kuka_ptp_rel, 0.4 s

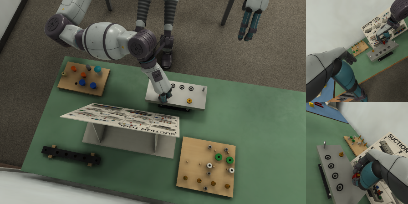R joints 112 17 -68 101 55 -82 42, 744 171 908, 0 0 -100, 81 59 0, 12, tips 22 42 153, 34 74 154, 8 74 154. L joints 36 81 47 132 91 -102 36, 481 444 1109, 0 0 -100, -100 0 0, 119, tips 21 14 152, 30 -130 154, 6 -130 154. Torso joints 280. Base. Camera 1112 233 1772, -35 -10 -93, -19 98 -3

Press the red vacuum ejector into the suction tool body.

R: PTP_REL {A1 -0.36, A2 0.05, A3 -0.15, A4 -0.01, A5 -0.33, A6 0.26, A7 -0.04}
R: GRIP(0.0)
